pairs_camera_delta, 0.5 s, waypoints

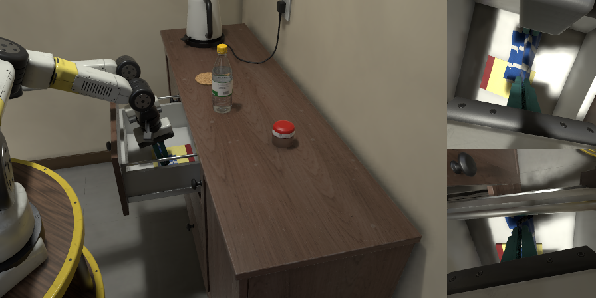R -192 36 1275, 16 72 68, -93 35 -15, 5. L -234 -32 1349, 24 82 52, -93 36 -13, 3. Camera 884, 0 -80 -60

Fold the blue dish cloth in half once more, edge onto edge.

R: position x=+31 y=-28 z=-12 rotation rx=+1.6 ry=+2.3 rz=-4.0 grip=-5 | L: position x=+28 y=-28 z=-13 rotation rx=+1.5 ry=+2.0 rz=-4.0 grip=-3
